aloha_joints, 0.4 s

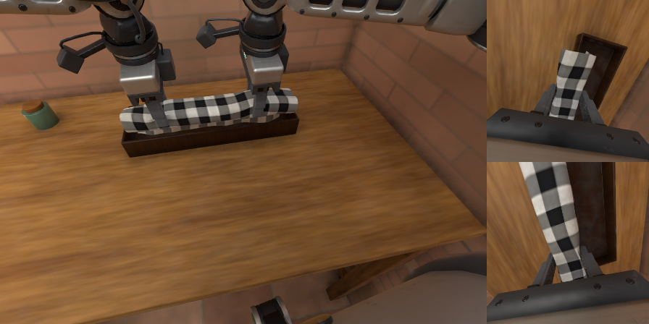R joints 98 43 -93 103 87 -88 -22, 475 -174 135, 17 -2 -98, 98 -13 18, 45. L joints 113 11 -112 84 -74 71 -30, 498 9 142, 17 -3 -98, 98 -13 18, 44. Torso joints 347. Base. Head -19 50. Camera 113 -25 415, 60 -21 -77, -32 -95 0
[1.967, 0.199, -1.959, 1.461, -1.293, 1.233, -0.524, 0.40, 1.715, 0.745, -1.622, 1.805, 1.519, -1.527, -0.375, 0.41, 0.347, 0.000, 0.000, 0.000, -0.329, 0.881]

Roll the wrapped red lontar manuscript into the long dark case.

[1.967, 0.198, -1.959, 1.459, -1.290, 1.237, -0.527, 0.31, 1.715, 0.746, -1.622, 1.807, 1.516, -1.527, -0.372, 0.32, 0.347, 0.002, 0.000, -0.005, -0.329, 0.880]
